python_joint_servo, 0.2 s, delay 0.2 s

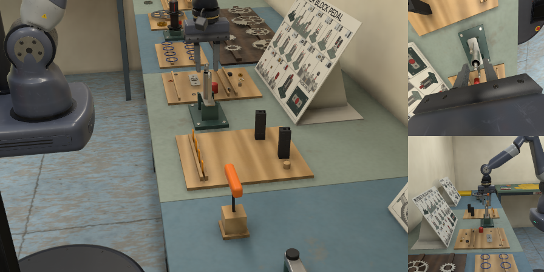R joints -2 29 93 0 58 92, 482 18 998, 0 0 -100, -100 0 0, 34. Torso joints 540. Base. Camera 295 -1205 1456, 13 87 -47, 99 -15 -2
arm.servo_j([-0.038, 0.514, 1.620, 0.006, 1.004, 1.604])
arm.gripper.move(0.034)
torso.move(0.540)
base.move(0.000, 0.000, 0.000)

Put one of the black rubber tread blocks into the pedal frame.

arm.servo_j([-0.037, 0.466, 1.578, 0.005, 1.095, 1.603])
